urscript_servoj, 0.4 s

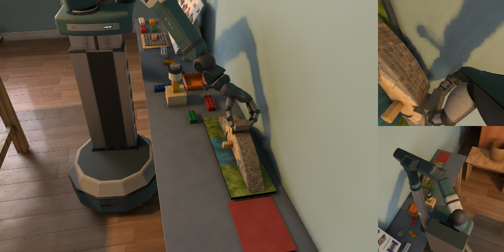R joints -48 74 60 -9 -58, 608 575 927, 70 1 -72, -1 100 1, 45, tips 16 15 124, 21 74 126, 5 75 125. Torso joints 761. Base. Camera 1415 321 1565, -78 7 -62, 9 100 1
servoj([-0.8355, 1.2858, 1.0454, -0.1575, -1.0124])
rq_move(136)
set_thumb([0.016, 0.015, 0.124])
set_index([0.021, 0.074, 0.126])
set_middle([0.005, 0.075, 0.125])
set_torso([0.761])
set_base([0.000, 0.000, 0.0000])

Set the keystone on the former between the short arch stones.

servoj([-0.8362, 1.2891, 1.0489, -0.1661, -1.0126])
rq_move(175)
set_thumb([0.016, 0.035, 0.120])
set_index([0.021, 0.059, 0.123])
set_middle([0.004, 0.070, 0.124])
set_base([0.000, 0.000, 0.0004])
